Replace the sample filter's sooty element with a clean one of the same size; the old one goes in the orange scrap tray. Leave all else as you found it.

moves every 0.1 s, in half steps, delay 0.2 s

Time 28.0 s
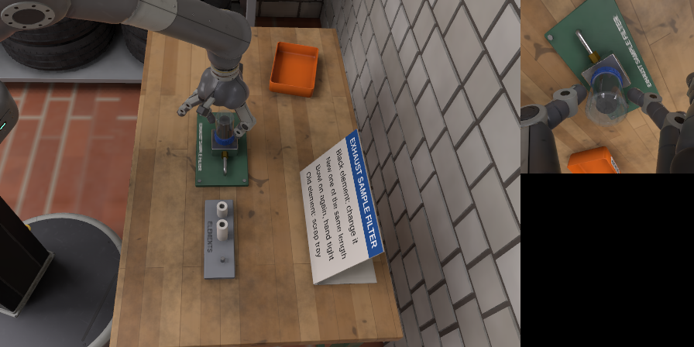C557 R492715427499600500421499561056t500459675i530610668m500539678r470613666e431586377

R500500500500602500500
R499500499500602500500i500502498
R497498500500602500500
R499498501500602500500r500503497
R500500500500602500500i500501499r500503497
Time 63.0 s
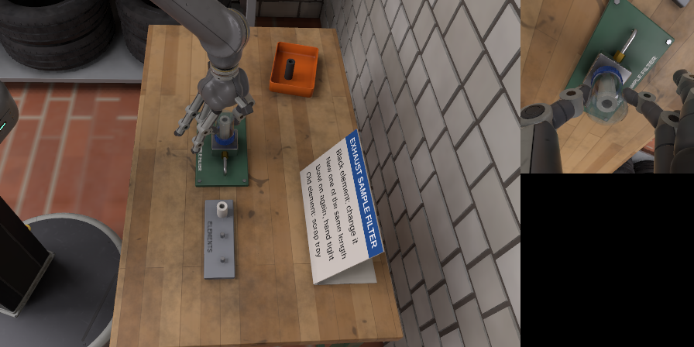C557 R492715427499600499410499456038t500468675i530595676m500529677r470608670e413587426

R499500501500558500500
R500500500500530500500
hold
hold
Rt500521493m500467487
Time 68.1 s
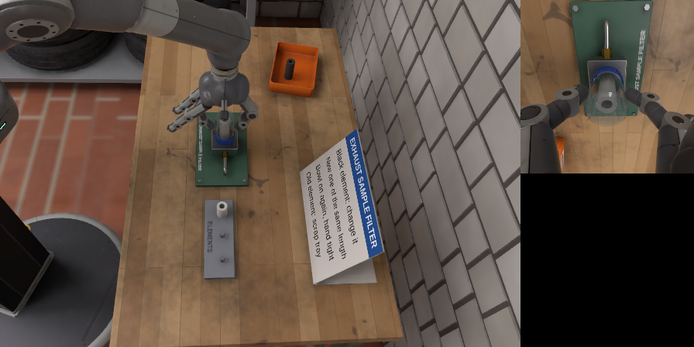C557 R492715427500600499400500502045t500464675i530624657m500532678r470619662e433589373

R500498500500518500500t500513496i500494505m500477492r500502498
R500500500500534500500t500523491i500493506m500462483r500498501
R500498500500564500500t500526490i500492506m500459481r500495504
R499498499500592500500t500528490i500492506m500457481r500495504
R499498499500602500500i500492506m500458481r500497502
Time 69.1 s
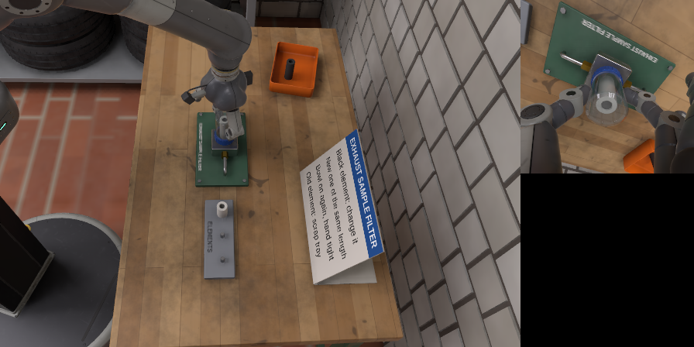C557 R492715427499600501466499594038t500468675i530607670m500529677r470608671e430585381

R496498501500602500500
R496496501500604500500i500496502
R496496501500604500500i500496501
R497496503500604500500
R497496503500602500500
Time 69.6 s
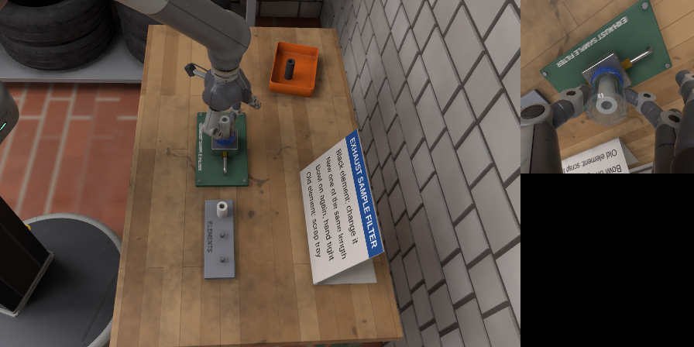C557 R492715427500600501561499579038t500468675i530597675m500529678r470603673e427582389

R497496503500602500500
R497496506500604500500
R497496506500604500500
R499496504500602500500
R499498504500602500500
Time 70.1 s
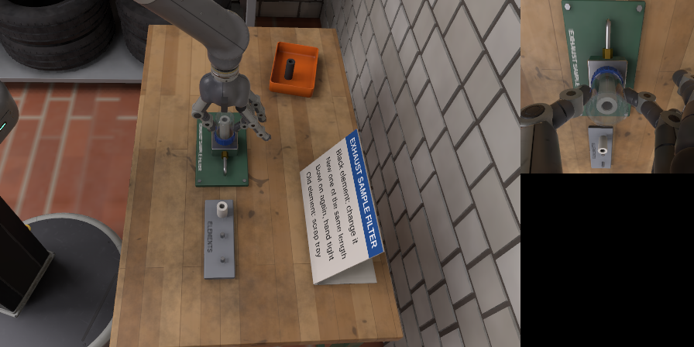C557 R492715427501600500600499491038t500468675i530594676m500529677r470603674e423581399

R499498504500604500500
R500496506501604499500
R500496506501602499500
R500496506500602500500
R501496504500604500500
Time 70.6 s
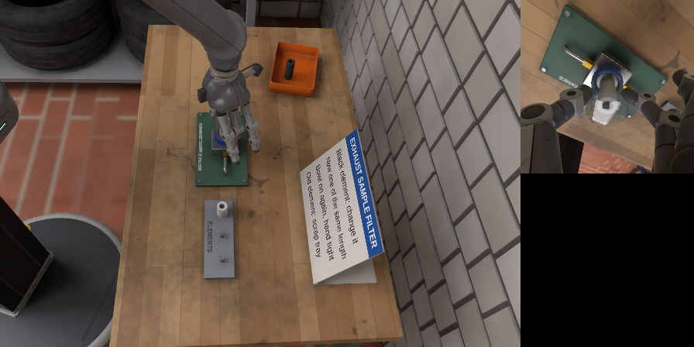C557 R492715428501600500547499412038t500468675i530594676m500530678r470603674e420581408

R501496504500604500500
R500496503500604500500
R500496503500602500500
R500496503500602500500
R501496501499604499500
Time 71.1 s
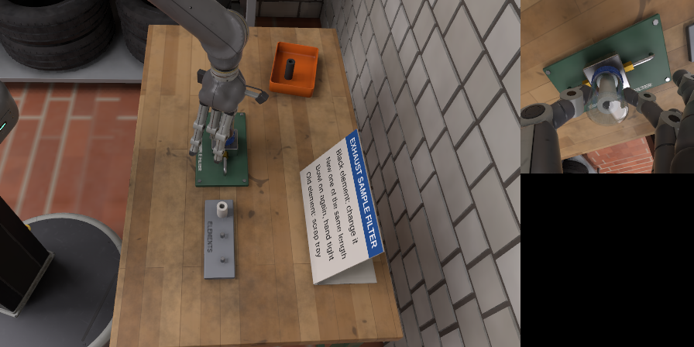C557 R492715428500600499451499413038t500468675i530594676m500530678r470603674e416584419

R501496501499604499500
R500496500500600500500
R500496500500582500500e489512526
R499496501500558500500e492508517
R499496501500532500500
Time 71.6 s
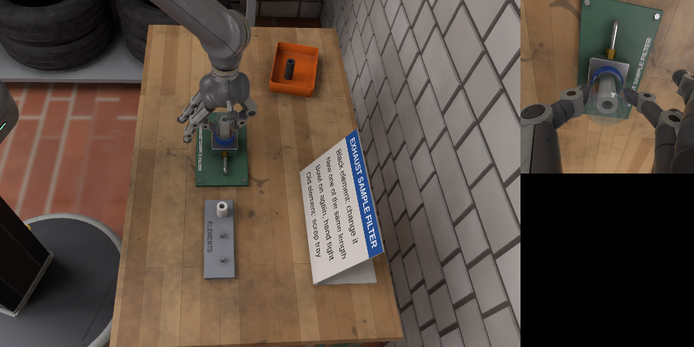C557 R492715427499600500400499492038t500468675i530594676m500530678r470603674e411590430

hold
hold
R497496500501496499500t500521493m500467487r500504498
Rt500507498m500488497r500501499
R497496500500496500500t500499500m500501500r500499500
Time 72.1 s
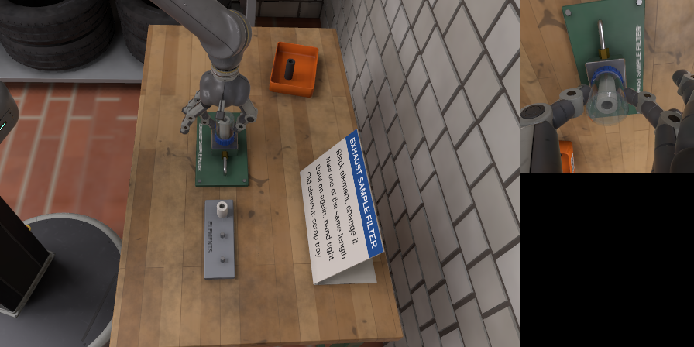C557 R492715427499600500401499512038t500468675i530594676m500530678r470603673e410591433

R499498501500492500500t500498500m500502500r500499501
R500498500500476500500t500498500m500503500
R499498499500458500500t500497500m500503500
R499500499500430500500t500493500i500513493m500508500r500510493
R499502499500408500500t500492500i500522488m500506500r500515489
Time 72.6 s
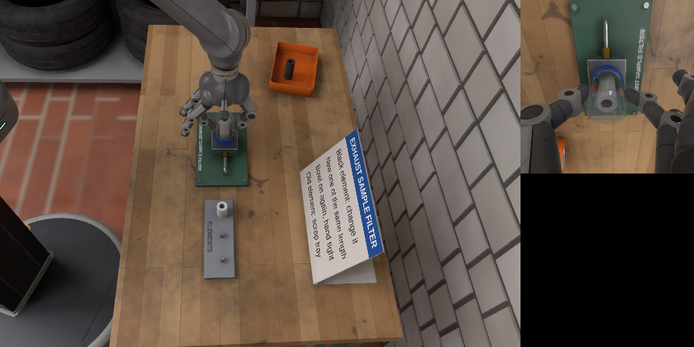C557 R492715428499600500400499498045t500464676i530594676m500533678r470604673e411590432

R501500499500398500500t500496500r500511492
R500500497500398500500i500513492r500512491
R500498500500398500500i500511492r500508493
R500500500500398500500i500508493r500507494
R501500499500398500500
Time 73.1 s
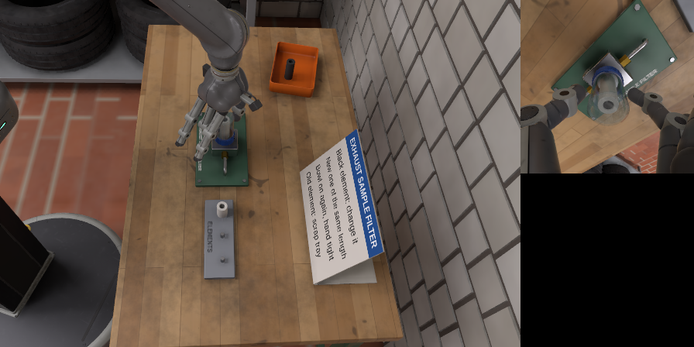C557 R492715428500600499439499420057t500458675i530617663m500539678r470619662e414585423

R500500500500398500500i500502498
R500498500501398501500i500505496
R499498499501398501500i500505496
R499500499500398500500
R499500499500398500500
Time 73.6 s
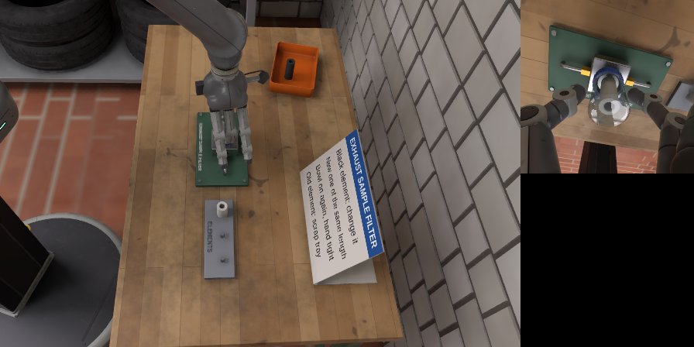C557 R493715428501600499534499406057t500458675i530623658m500539678r470625657e418582412

R500500500501400501500
R499500499501400501500
R499500499500398500500
R499498499500398500500
R500498500500398500500
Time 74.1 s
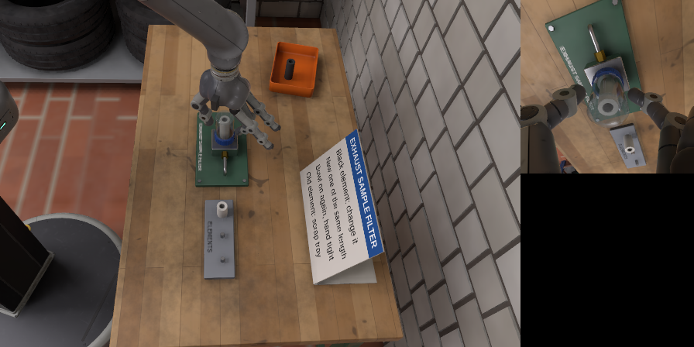C557 R492715428501600500597499477057t500458675i530623658m500539678r470625657e422581402

R501500499500398500500
R500500500501400501500
R500500500500400500500
R500500500500398500500
R499500501499398501500
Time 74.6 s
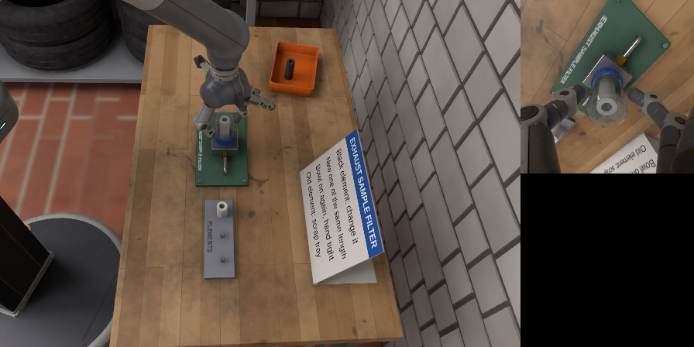C557 R492715428500600501572499569057t500458675i530623658m500539678r470625657e426581392

R500500500500398500500
R500500500500398500500
R500500500500398500500
R500500500500398500500
R500500497500398500500
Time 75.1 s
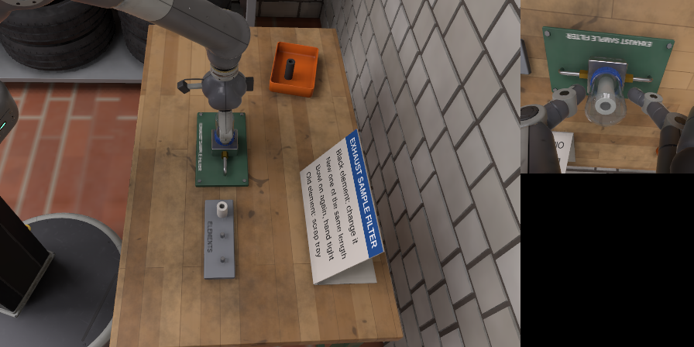C557 R492715428500600501481499598057t500458675i530623658m500539678r470625657e429584383

R501500499500398500500
R500500500500398500500
R499500501500402500500
R500500500500420500500
R500500500500442500500
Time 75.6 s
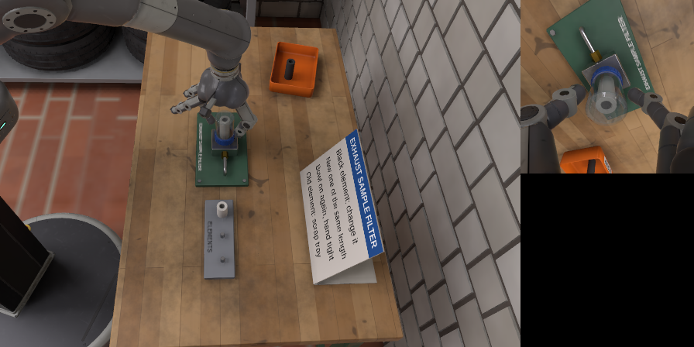C557 R492715427499600500407499538057t500458675i530623658m500539678r470625657e432587375

R501500501500470500500
R500500500500492500500
hold
hold
R500500500500502500500t500504500m500496500
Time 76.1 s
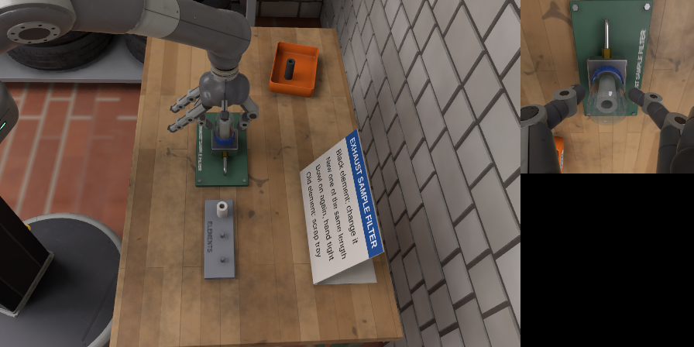C557 R492715428499600500400499502057t500458675i530623658m500539678r470625657e433589372

R500500500t500511500m500488500
R499500499500504500500t500511500m500488500
R499500499500506500500t500511500m500489500
R500500500500518500500t500503499i500501499m500493498
R500500500500536500500t500514495i500498502m500476491r500495504
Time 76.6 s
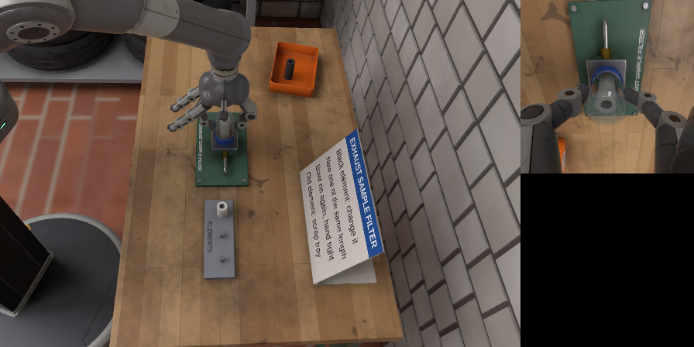C557 R492715428499600500400499504042t500465676i530623658m500531679r470625657e433589372

R499500499500564500500t500524491i500494505m500462483r500493506
R499498499500590500500t500528489i500491507m500458480r500493506
R499498499500602500500t500529489i500491507m500457480r500492506
R499498499500604500500i500494504r500492506
R499498499500604500500t500528490i500498502r500492506
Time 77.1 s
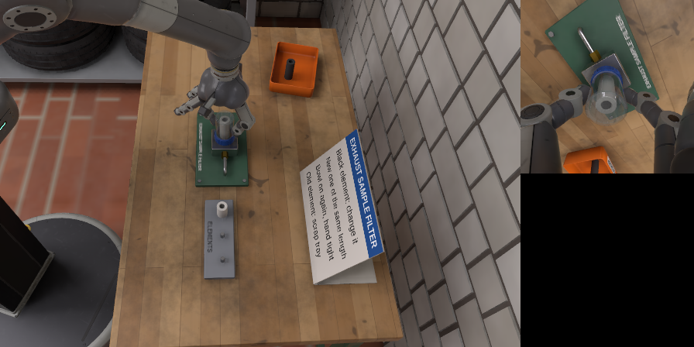C557 R492715428499600500419499558039t500467675i530613667m500529678r470618663e432587376

R499498499500604500500r500492505
R497498500500604500500i500501499r500492505
R497498500500604500500i500499501r500493504
R496498501500602500500i500496502r500493504
R496498501500602500500
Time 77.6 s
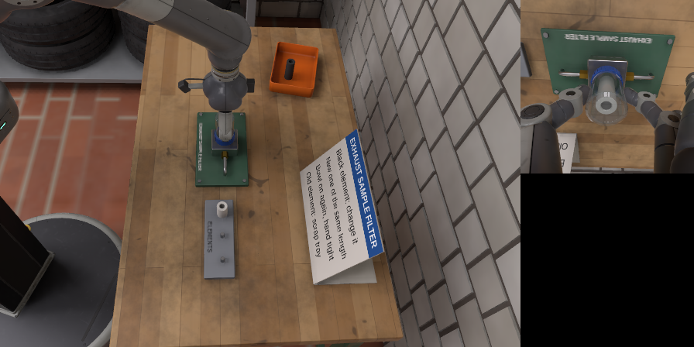C557 R492715428500600501506499600039t500467675i530608670m500529678r470605671e429584384

R496496501500604500500
R496496504500604500500i500496502r500497501
R496496504501602501500i500495502
R496496504501602501500i500495502r500497501
R497496506500604500500i500495502r500497501
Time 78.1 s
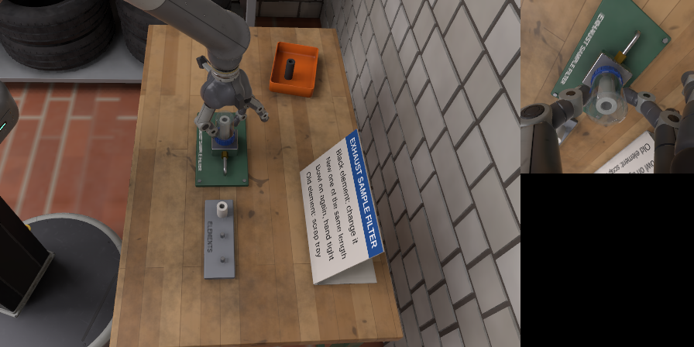C557 R492715427501600501587499549039t500467675i530602673m500529678r470598675e426582393

R497496506500604500500i500495502
R497496506500602500500
R499496507500602500500
R499496507500604500500
R500496506500604500500
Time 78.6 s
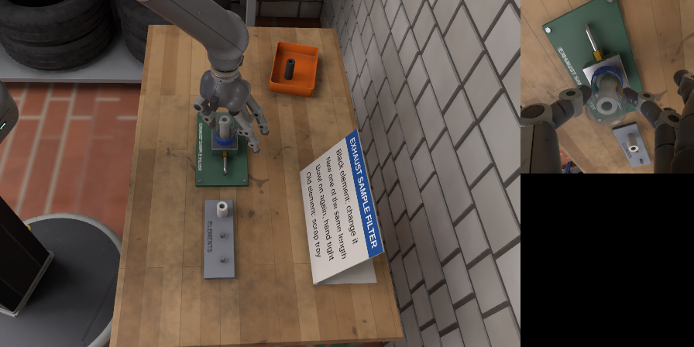C557 R492715427501600500589499454039t500467675i530595676m500529678r470595676e422581402

R500496506500604500500
R500496506500602500500
R500496506501602499500
R501496504501604499500
R501496504500602500500
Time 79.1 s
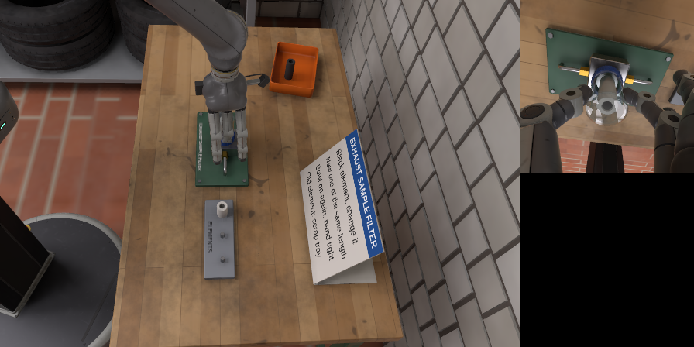C557 R492716427500600499509499400039t500467675i530595676m500529678r470595676e419582412

R501496501500602500500
R501496501499604499500
R501496501499604499500
R501496501500602500500
R500496500500600500500
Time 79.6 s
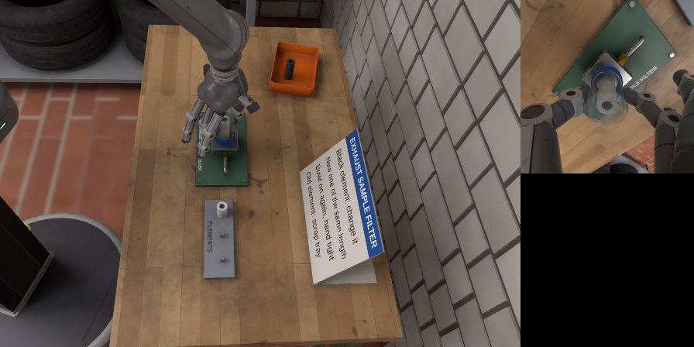C557 R492716427499600499421499439038t500467675i530595676m500529678r470595676e414586423

R500496500500582500500
R500496500500560500500
R500496500500532500500
hold
hold
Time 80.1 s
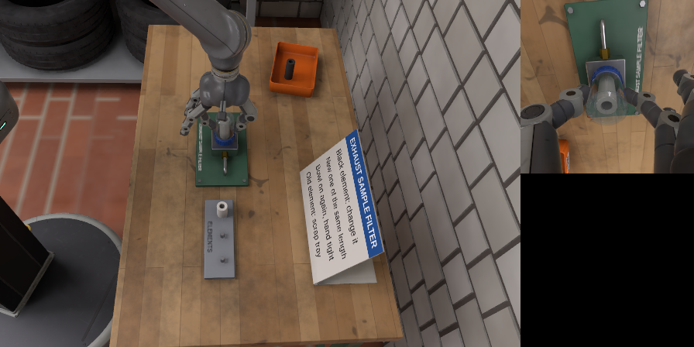C557 R492716428499600500401499511038t500467675i530595676m500529678r470595676e411591433

hold
hold
R499494499
R499492499
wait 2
Rt500514496m500477492
R499494499500498500500t500501500m500499500
R499494499500496500500t500499500m500501500
R499494499500492500500t500498500m500502500
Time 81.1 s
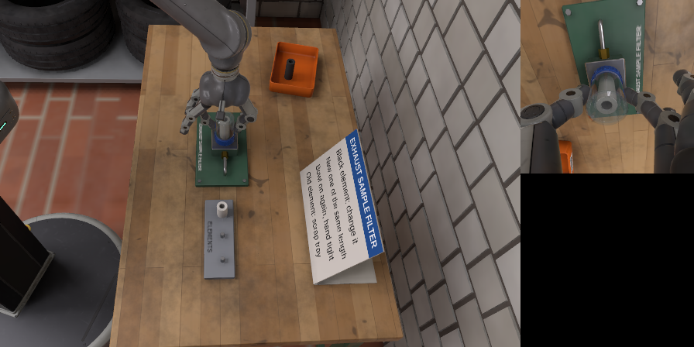C557 R492715428499600500401499512040t500467675i530595676m500530678r470595676e410591433

R499496501501478499500t500497499m500503499
R499498501500458500500t500493500i500509496m500508500r500508496
R499500499500430500500t500492500i500519490m500508500r500517491
R500502500500408500500t500496500i500520488m500505500r500517490
R499500499500400500500i500516489r500516489
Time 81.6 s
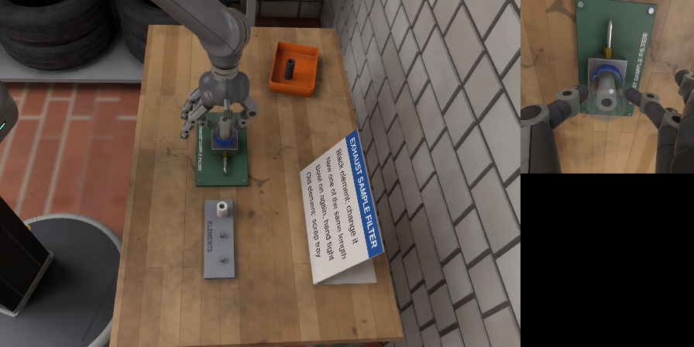C557 R492715428499600499401499486052t500461675i530600674m500537678r470599674e411590431

R499500499500398500500i500512491r500514490
R500500500500398500500i500509493
R500500500500398500500r500506495
R501498499500398500500i500502498
R499498499501398501500
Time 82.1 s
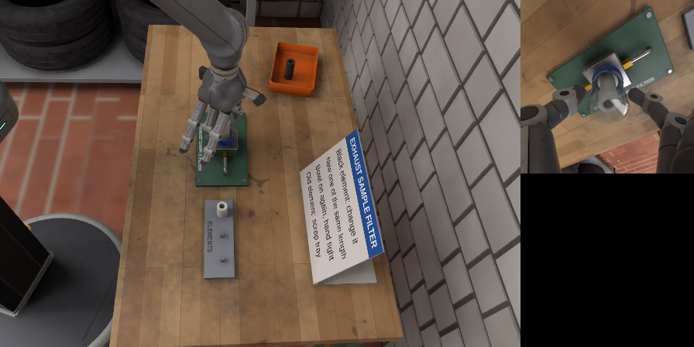C557 R492715428500600498456499410058t500458675i530623658m500540678r470623659e415585421

R500498500501398501500r500504496
R500500500500398500500i500503497
R499500499500398500500
R499500499501398501500
R501500499501398501500
